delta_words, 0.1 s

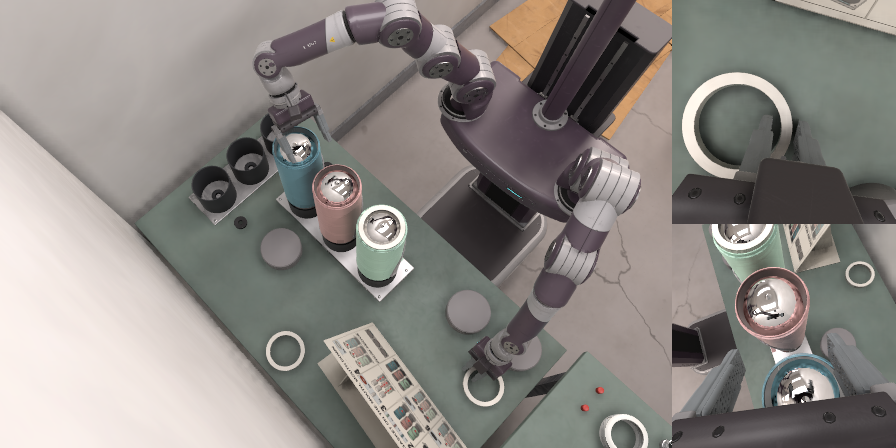R -108 1148 620, 31 83 -47, -84 0 -55, 88. L 309 1559 146, -32 91 -26, -63 0 78, 26. Base. Camera 1574, -4 94 35, 100 4 0

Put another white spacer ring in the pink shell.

R right 0 L left 1 up 2 away 1 tipaway 0 B500500500
